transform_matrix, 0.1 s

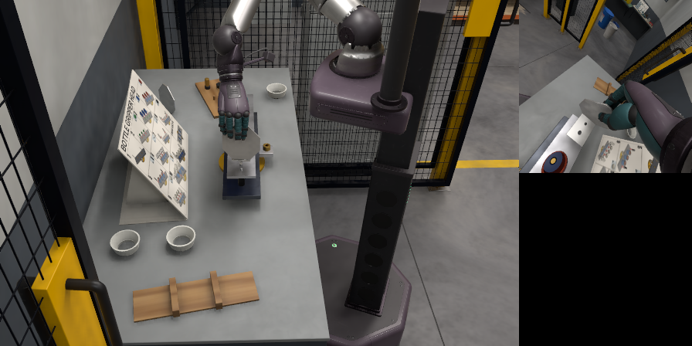R 286 275 267, -2 0 -100, -49 87 1, 0, tips 15 40 124, 19 53 126, 4 52 125, -12 48 122, -28 49 110. Base. Camera -147 1282 1033, 27 -72 -63, -93 -36 0
matrix: -0.874 -0.486 -0.016 0.286 -0.486 0.874 0.004 0.275 0.012 0.011 -1.000 0.267; gripper: 0.000; thumb: 0.015 0.040 0.124; index: 0.019 0.053 0.126; middle: 0.004 0.052 0.125; ring: -0.012 0.048 0.122; little: -0.028 0.049 0.110
base: 0.000 0.000 0.000

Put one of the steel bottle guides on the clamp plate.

matrix: -0.874 -0.486 -0.016 0.293 -0.486 0.874 0.000 0.269 0.014 0.007 -1.000 0.253; thumb: 0.016 0.061 0.115; index: 0.020 0.039 0.120; middle: 0.005 0.048 0.123; ring: -0.012 0.046 0.121; little: -0.028 0.050 0.110
